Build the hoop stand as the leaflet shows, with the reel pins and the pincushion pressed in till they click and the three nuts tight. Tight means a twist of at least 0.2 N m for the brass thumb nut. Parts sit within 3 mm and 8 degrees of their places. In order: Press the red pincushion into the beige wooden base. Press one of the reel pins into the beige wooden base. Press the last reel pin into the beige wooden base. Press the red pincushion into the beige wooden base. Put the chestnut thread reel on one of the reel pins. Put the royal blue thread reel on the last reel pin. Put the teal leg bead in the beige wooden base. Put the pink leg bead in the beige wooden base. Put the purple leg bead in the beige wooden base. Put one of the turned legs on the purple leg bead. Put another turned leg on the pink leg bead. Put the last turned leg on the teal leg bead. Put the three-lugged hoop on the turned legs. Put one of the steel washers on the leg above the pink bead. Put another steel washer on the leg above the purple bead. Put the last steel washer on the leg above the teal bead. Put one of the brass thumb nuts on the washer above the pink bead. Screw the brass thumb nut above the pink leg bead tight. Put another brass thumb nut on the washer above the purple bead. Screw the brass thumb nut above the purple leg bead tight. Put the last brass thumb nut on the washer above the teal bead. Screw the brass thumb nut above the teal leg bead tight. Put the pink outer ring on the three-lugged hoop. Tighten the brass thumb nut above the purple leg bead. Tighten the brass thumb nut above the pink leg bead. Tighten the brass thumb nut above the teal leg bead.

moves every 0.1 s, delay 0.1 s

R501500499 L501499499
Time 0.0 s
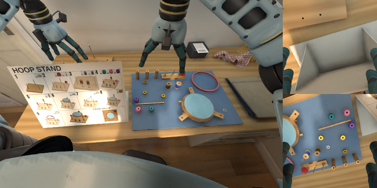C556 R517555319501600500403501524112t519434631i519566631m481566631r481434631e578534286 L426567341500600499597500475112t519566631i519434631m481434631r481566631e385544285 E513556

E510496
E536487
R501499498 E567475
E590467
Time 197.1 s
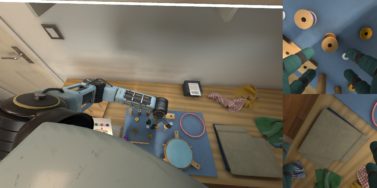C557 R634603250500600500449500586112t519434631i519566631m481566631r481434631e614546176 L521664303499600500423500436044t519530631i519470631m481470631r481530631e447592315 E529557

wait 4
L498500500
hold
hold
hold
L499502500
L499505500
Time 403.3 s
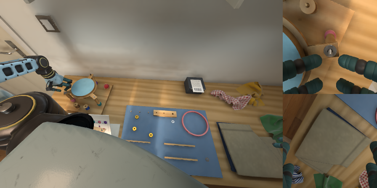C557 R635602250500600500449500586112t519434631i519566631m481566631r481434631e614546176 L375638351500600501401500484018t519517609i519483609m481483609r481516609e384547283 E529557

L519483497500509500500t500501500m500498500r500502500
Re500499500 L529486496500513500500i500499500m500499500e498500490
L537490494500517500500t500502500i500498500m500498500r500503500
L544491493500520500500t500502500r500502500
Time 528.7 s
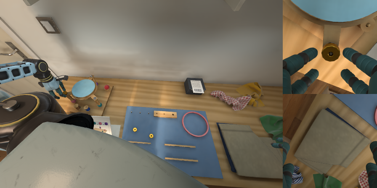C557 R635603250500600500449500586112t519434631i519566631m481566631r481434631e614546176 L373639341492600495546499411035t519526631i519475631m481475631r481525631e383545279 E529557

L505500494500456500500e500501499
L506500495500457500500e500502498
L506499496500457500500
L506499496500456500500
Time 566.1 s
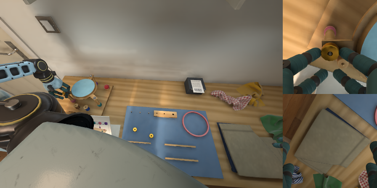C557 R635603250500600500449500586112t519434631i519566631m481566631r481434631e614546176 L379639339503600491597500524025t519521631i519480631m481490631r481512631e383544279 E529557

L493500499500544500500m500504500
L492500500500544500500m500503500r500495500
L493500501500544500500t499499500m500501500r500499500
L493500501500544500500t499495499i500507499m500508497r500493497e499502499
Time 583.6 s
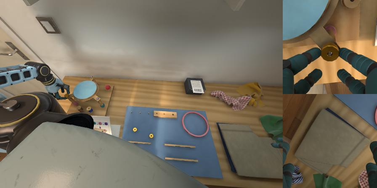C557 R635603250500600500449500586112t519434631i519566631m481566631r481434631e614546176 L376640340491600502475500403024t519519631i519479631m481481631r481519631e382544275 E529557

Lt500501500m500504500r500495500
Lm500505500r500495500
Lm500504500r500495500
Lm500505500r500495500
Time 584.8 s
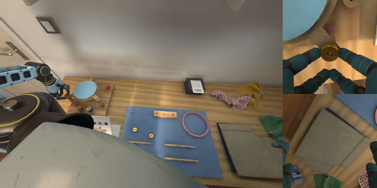C557 R635603250500600500449500586112t519434631i519566631m481566631r481434631e614546176 L376640340491600502472499404020t519517630i519481630m481494630r481505631e382544275 E529557

L501499500t500481492i500529486
Lt500483492i500527485m500527481r500472480
Lt500482491i500527484m500528480r500471479
Li500527484m500529480
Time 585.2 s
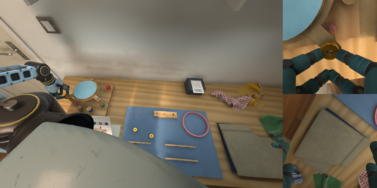C557 R635603250501600500449500586112t519434631i519566631m481566631r481434631e615546176 L376640341491600502469499405010t518513629i519487629m481496629r481502629e383544275 E529557

L503499499500501500500i500527485
L504498499500504500500
L504499500500507500500
L505498499500507500500t501490496i500514492m500530479r500470478
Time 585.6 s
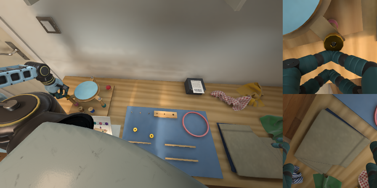C557 R635603250501600500449500586112t519434631i519566631m481566631r481434631e615546176 L376640341491600503466499406000t518505626i519499624m481496629r481502630e383544275 E529557

L503499498
Lt501505505i500491508m500500502r500502502
Lt500504504i500492507
Lt500502503i500494506r500501501
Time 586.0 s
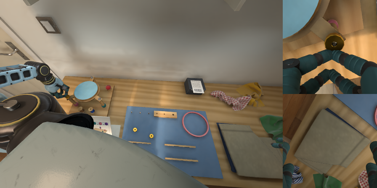C557 R635603250501600500449500586112t519434631i519566631m481566631r481434631e615546176 L376640341491600503461499408000t518506629i519496627m481495631r481504631e383544275 E529557

Lt501500502i500500502
L502502498500502500500t501499502i500498501
L502502499500506500500t501501500i500504498m500506497r500494497
L502501500500507500500t501494496i500517491m500519490r500481490
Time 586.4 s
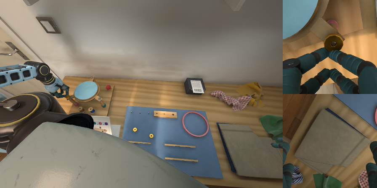C557 R635603250501600500449500586112t519434631i519566631m481566631r481434631e615546176 L376639341491600503460499408000t518504630i519491631m481495632r481506632e382544275 E529557

L502501499t501485491i500530482m500531480r500469480
Lt501482489i500532478m500532476r500467476
hold
hold
Lt500485491i500529480m500530478r500470478
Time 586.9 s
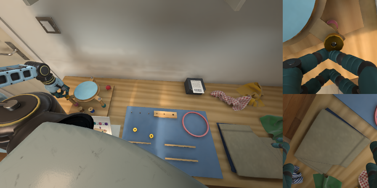C557 R635603250501600500449500586112t519434631i519566631m481566631r481434631e615546176 L376640341491600504455499411000t518503628i519494630m481497631r481504631e382543275 E529557

Lt500495496i500516489m500516488r500484488
Lt500513502i500494499m500492498r500507498
Lt501518503i500481501m500479500r500521500
Lt501521504i500481502m500479502r500521502
Lt501522503
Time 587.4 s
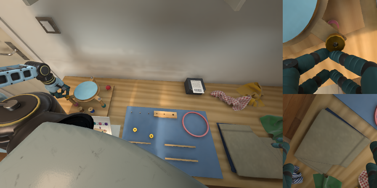C557 R635603250500600500449500586112t519434631i519566631m481566631r481434631e615546175 L376640342491600504455499411003t518508628i519489630m481490630r481510630e382543275 E529557

Lt501515501
Lt500504500m500497500r500503500
Lt500498500
L500500500t500496500
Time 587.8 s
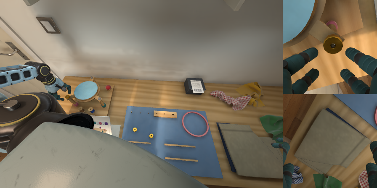C557 R635603250500600500449500586112t519434631i519566631m481566631r481434631e614546176 L376640341491600504455499411039t519530631i519475631m481475631r481525631e382543276 E529557

Lt500497500
hold
hold
L501499497500498500500
L501499495500496499500
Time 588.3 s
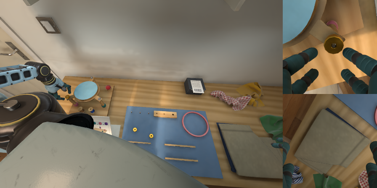C557 R635603250500600500449500586112t519434631i519566631m481566631r481434631e614546176 L376640341491600504455499411035t519526631i519475631m481474631r481526631e382543275 E529557

L502499493500493499500e499502494
L502500492500489498500
L504501492499485498500
L506501493499483498500
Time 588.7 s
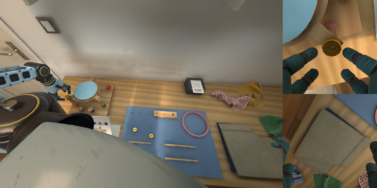C557 R635603250500600500449500586112t519434631i519566631m481566631r481434631e614546176 L377640339492600503463500407035t519526631i519475631m481474631r481526631e382544274 E529557

L507500494499481498500
L508500495500481497500
L508500496500481497500
L508501496500481497500
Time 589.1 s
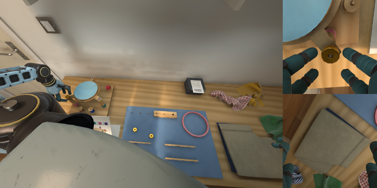C557 R635603250500600500449500586112t519434631i519566631m481566631r481434631e614546176 L380640337494600500484499401035t519526631i519475631m481474631r481526631e382543273 E529557

L507501497500482497500
L506500498500484498500
L505500499500487498500
L504500500500491499500
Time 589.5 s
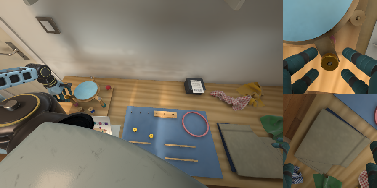C557 R635603250500600500449500586112t519434631i519566631m481566631r481434631e614546176 L383640336498600499507500400035t519526631i519475631m481474631r481526631e382543273 E529557

hold
hold
hold
L498499499t500495500i500505500m500506500r500495500
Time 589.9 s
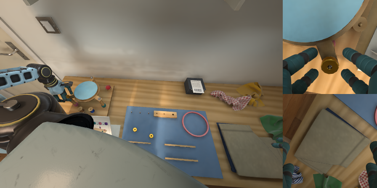C557 R635603250500600500449500586112t519434631i519566631m481566631r481434631e614546176 L384640336499600499515499401035t519526631i519475631m481474631r481526631e382543273 E529557

hold
L498499499t500495500i500505500m500506500r500495500
L499499499t500495500i500505500m500506500r500495500
Lt500495500i500505500m500506500r500495500e500502497
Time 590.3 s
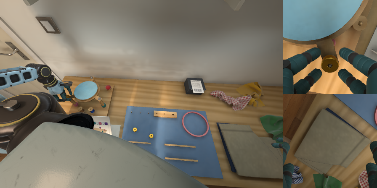C557 R635603250500600500449500586112t519434631i519566631m481566631r481434631e614546176 L383640336499600499515499401024t519520631i519480631m481480631r481521631e382543273 E529557

Lt500495500i500505500m500506500r500495500
Lt500495500i500505500m500506500r500495500
Lt500495500i500501500m500506500r500495500
Lt500495500m500506500r500495500
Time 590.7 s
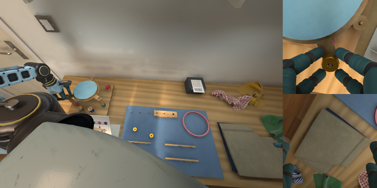C557 R635602250501600500449500586112t519434631i519566631m481566631r481434631e614546176 L383638336499600499515500401014t519514631i519483632m481487631r481515631e382542273 E529557

Lt500495500m500506500r500495500
Lt500494500m500506500r500495500
Lt500494500r500495500
Lr500495500
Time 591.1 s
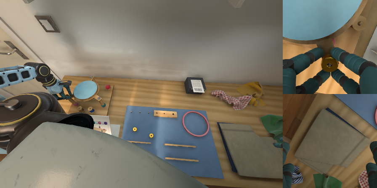C557 R635602250500600500449500586112t519434631i519566631m481566631r481434631e614546176 L383638336499600499515500401008t519508631i519483631m481494631r481509631e382542273 E529557

Lt499497498i500505498m500505498r500496498
Lt499494497i500512496m500510495r500490495
Lt500491496i500516494m500515492r500486493
Lt500492496i500514495m500515492r500486493
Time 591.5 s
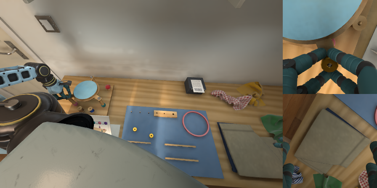C557 R635602250500600500449500586112t519434631i519566631m481566631r481434631e614546176 L383639336499600499515499401000t519503630i519489630m481497631r481506630e382542273 E529557

Lm500514493
Lt500495498i500509497m500511495r500489495
Lt500498499i500504499m500507497r500493497
Lm500506497r500494498
Li500503499
L499500499500504500500
L499500499500508500500
L499500499500508500500r500494497
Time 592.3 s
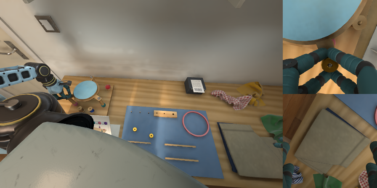C557 R635602250500600500449500586112t519434631i519566631m481566631r481434631e614546176 L383639336499600499512499401000t519503630i519490630m481497631r481506631e382542273 E529557

Li500505498m500508497r500492497
Lt500496498i500507497m500509495r500491495
Lt499495498i500508497m500510495r500490495
Lt499497499i500505498m500509496r500491496
